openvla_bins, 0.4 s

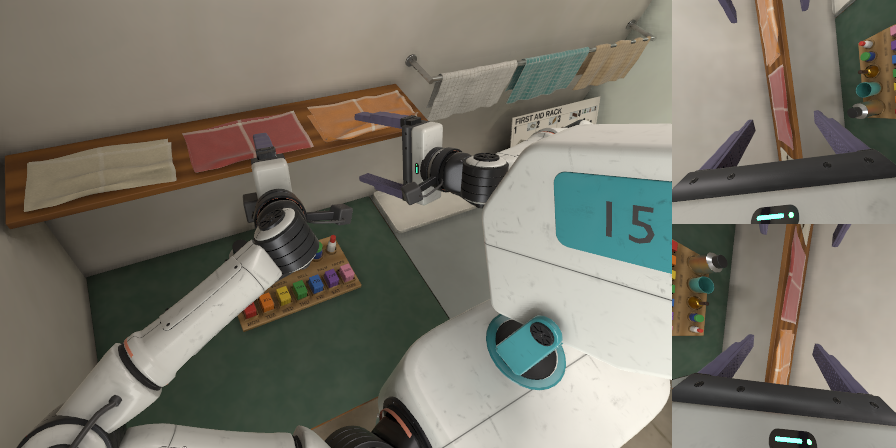R 56 -144 782, -61 -31 73, -10 -88 -46, 110. L -120 -89 712, -24 -42 88, 10 89 45, 110. Base. Camera 1792, 12 -61 -79

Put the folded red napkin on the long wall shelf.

done
